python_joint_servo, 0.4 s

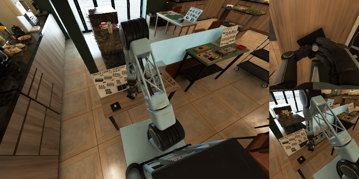R joints -8 45 -5 124 26 9 -32, 587 35 35, 4 1 -100, 98 18 4, 19, tips 0 -19 174, 30 14 177, 0 24 178, -30 16 177. Torso joints 555. Base. Camera 11 182 938, 57 -18 -80, -30 -96 0
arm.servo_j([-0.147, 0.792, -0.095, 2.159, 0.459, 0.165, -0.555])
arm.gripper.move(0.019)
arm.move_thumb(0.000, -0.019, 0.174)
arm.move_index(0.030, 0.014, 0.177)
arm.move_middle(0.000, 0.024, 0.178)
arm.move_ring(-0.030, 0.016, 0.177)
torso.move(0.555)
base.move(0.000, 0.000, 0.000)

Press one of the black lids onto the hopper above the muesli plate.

arm.servo_j([-0.149, 0.770, -0.099, 2.169, 0.456, 0.171, -0.554])
arm.gripper.move(0.003)
arm.move_thumb(0.000, -0.002, 0.168)
arm.move_index(0.030, 0.005, 0.173)
arm.move_middle(0.000, 0.008, 0.174)
arm.move_ring(-0.030, 0.007, 0.174)
